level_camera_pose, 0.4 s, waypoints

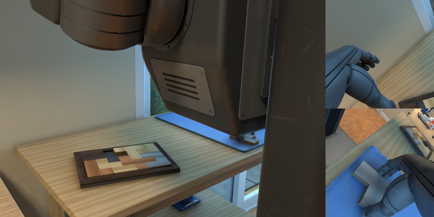R 289 376 989, 0 100 0, -74 0 -67, 59, tips 13 4 105, 20 75 105, 6 76 105, -9 34 53, -17 33 48. L -124 60 867, 0 100 0, 57 0 -82, 81, tips 13 10 103, 18 -89 104, 3 -90 105, -11 -90 102, -24 -88 86. Base. Camera 1204, 0 27 96, 100 -1 0
R572594497500600500426500433059t500500500i500500500m500500500r500500500l500500500 L469515467500600500557500418081t500500500i500500500m500500500r500500500l500500500 B500500500

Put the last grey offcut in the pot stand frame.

R567586495500600500425500434044t501516499i500491500m499492499r500500498l500500497
